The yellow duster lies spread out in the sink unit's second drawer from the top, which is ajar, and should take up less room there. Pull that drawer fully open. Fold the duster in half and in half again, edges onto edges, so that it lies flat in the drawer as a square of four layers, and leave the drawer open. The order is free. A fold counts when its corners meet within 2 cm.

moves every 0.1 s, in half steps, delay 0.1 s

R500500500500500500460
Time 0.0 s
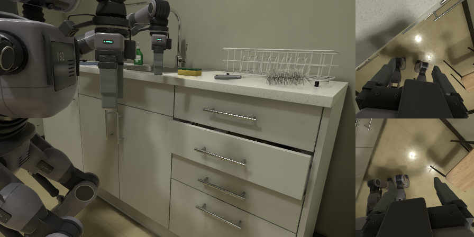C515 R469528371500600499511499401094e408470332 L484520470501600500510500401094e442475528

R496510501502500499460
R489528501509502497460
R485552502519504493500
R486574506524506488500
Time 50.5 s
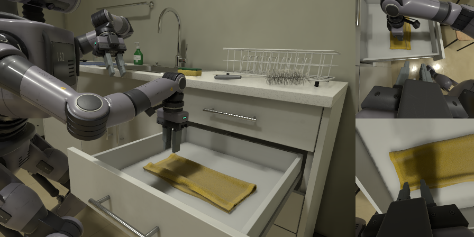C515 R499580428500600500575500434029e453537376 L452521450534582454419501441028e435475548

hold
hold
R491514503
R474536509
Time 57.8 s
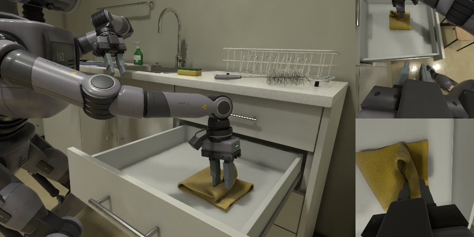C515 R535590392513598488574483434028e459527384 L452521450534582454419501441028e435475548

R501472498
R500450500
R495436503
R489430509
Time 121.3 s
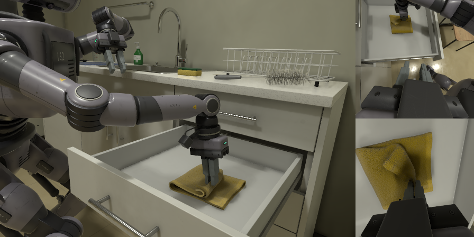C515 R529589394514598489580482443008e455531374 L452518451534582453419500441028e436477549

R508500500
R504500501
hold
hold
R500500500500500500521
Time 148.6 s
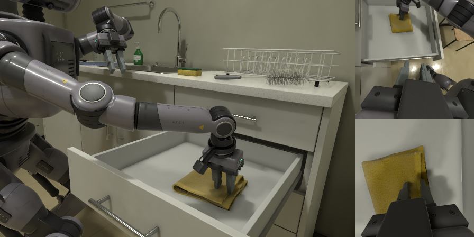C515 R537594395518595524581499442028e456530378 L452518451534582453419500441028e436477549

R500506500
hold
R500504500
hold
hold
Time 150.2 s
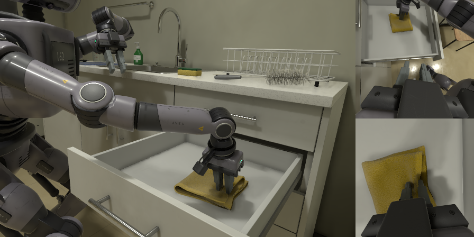C515 R537594395519595525581499442019e456531379 L452518451534582453419500441028e436477549

R500506500499500502491
R500506500499500502495
R499506498500500500495
R499504498500500500495
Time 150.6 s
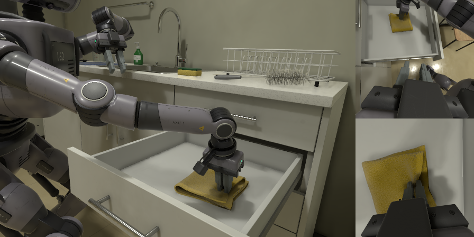C515 R537594395518595525581500442009e457530379 L452518451534582453419500441028e436477549

hold
hold
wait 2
R498506499500500500490
hold
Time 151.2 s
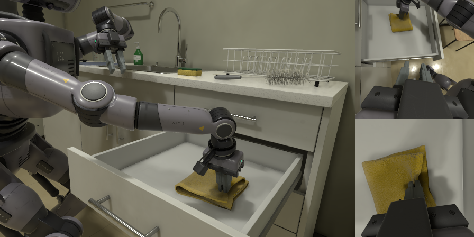C515 R537594395518595525581500442005e457530379 L452518451534582453419500441028e436477549

hold
hold
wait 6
R498502499
R496488501
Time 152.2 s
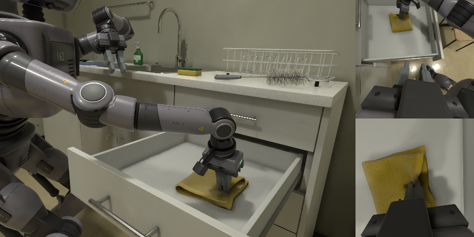C515 R537594395518595525581500442004e456531379 L452518451534582453419500441028e436477549

R491474503
R485462508501500502500
R482456511
R482460511499500504500
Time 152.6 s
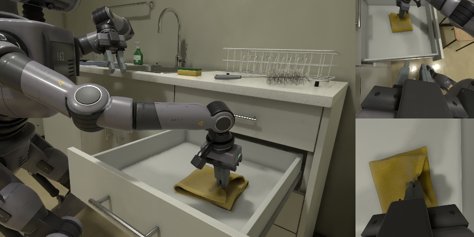C515 R535588396517595525581501442004e454532373 L452518451534582453419500441028e436477549

R485468510499500504500
R492480506
hold
hold
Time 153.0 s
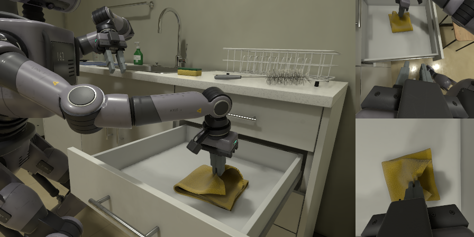C515 R533582398516596525581502442004e454531371 L452518451534582453419500441028e436477549

hold
hold
hold
R499500502
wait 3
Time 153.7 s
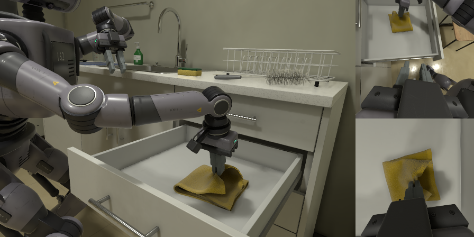C515 R533582398516596525581502442004e454531371 L452518451534582453419500441028e436477549

R502508499492504493500
R504516499482508484500
R504518499477508479500
R505518497476508476500
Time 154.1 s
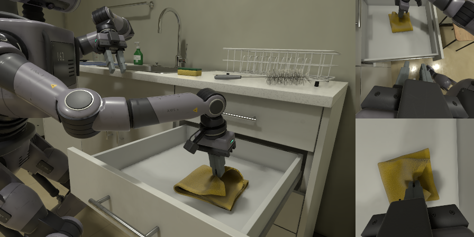C515 R533585398525596513579488439004e452535369 L452518451534582453419500441028e436477549

R506516500479508479500
R506516500482508482500
R502510499489504488500
hold
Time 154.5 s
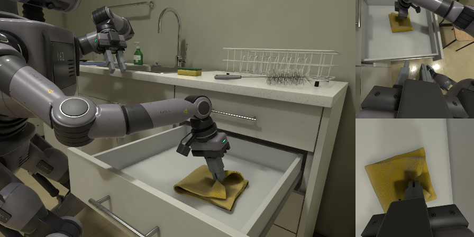C515 R534588398537593500573470439004e449538367 L452518451534582453419500441028e436477549

hold
hold
R500500500500500500524
hold
hold
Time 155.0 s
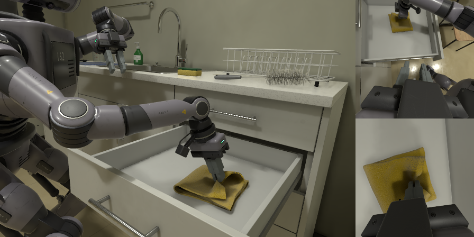C515 R534588398538593500573470439018e449538367 L452518451534582453419500441028e436477549

hold
hold
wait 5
R501492498501500502500
R504478495503500503500
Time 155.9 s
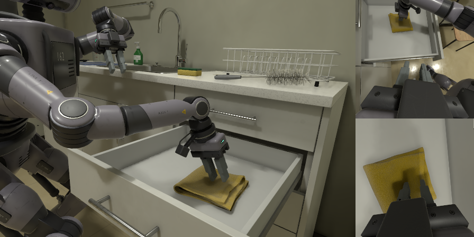C515 R534588398537593500574471439028e450538367 L452518451534582453419500441028e436477549

R505474489512500503500
R503482482523498507500
R502494478531498509500
R503496476531498509500
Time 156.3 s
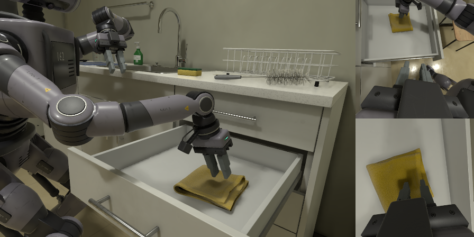C515 R535584394533593514575483436028e449536365 L452518451534582453419500441028e436477549

R504496480529496508500
R503496484525496507500
R501498490515498505500
hold
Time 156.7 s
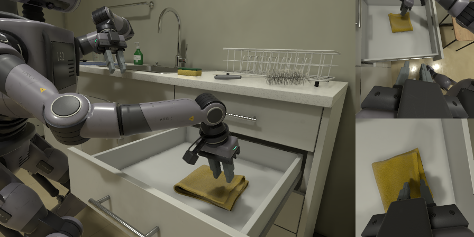C515 R536583391528591530576498436028e449535364 L452518451534582453419500441028e436477549

hold
hold
R504508499502500501500
R511522499506496502500
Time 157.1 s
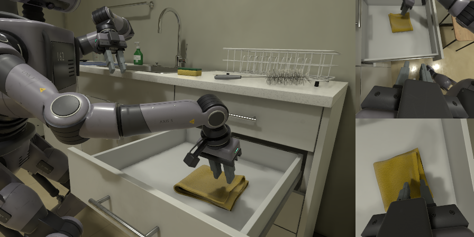C515 R536584390528591531576499436028e450535364 L452518451534582453419500441028e436477549

R515532500510494503500
R515534500510494503500
R510530501506496500500
R504524499
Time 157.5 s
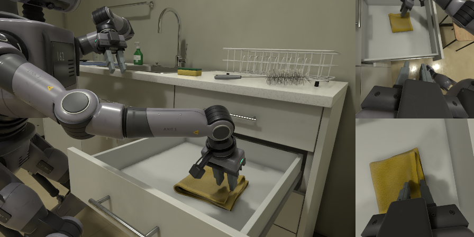C515 R538590390525589538579504439028e453533371 L452518451534582453419500441028e436477549

R501518498500500500500
R500510500
R500506500
R500506500
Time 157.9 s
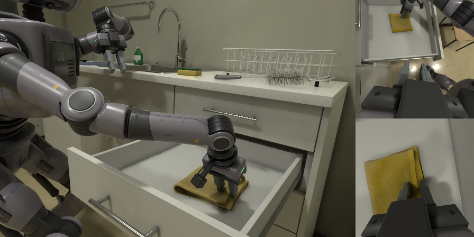C515 R538593390525589538579504439028e454533373 L452518451534582453419500441028e436477549

R500508500
R500506500
R500506500
R500506500
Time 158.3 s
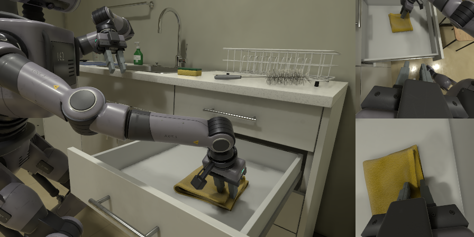C515 R538594390525589538579504439028e454533373 L452518451534582453419500441028e436477549

hold
R500504500
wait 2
R500504500500500500490
R500504500500500500490
R500504500500500500490
hold
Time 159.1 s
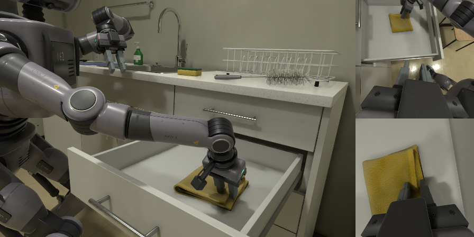C515 R538594390525589538579504439018e454533373 L452518451534582453419500441028e436477549

R500504500500500500491
R500504500500500500491
R500504500500500500491
R500504500500500500492
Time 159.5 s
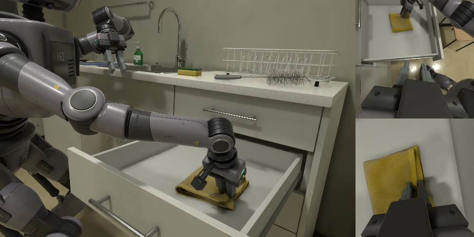C515 R538594390525589539579504439010e454533374 L452518451534582453419500441028e436477549

R500504500500500500495
R501504498498500499495
hold
hold
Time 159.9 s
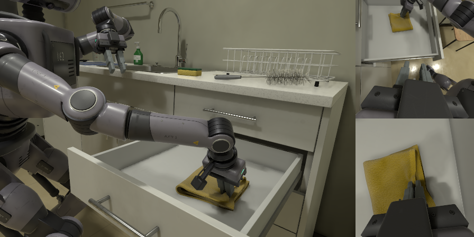C515 R539594390525589538579504439007e454533373 L452518451534582453419500441028e436477549

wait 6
R498494501499500502500
R493478504497500503500
R487466509495500503500
R482460511494498505500
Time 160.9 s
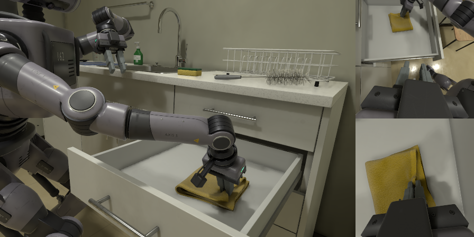C515 R537590391524590537579504439007e453534371 L452518451534582453419500441028e436477549

R480460513494496505500
R481464513494496505500
R485476510496498505500
hold
